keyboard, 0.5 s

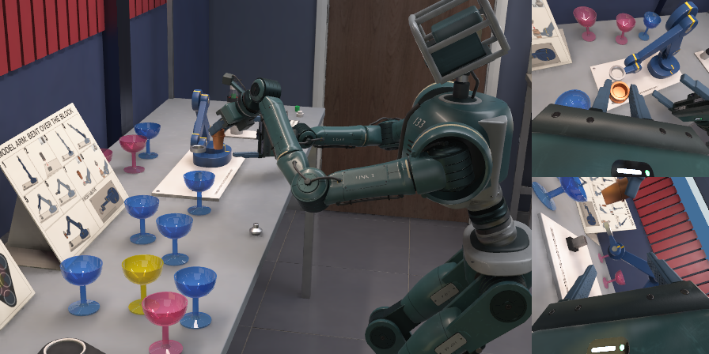R -63 664 2172, -91 -9 -42, 3 -99 13, 90. L -111 599 2031, -59 62 52, 66 -1 75, 31. Base. Camera 798, 1 34 94, 100 -2 0

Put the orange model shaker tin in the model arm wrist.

L> a4 f5 w10 e1 x31
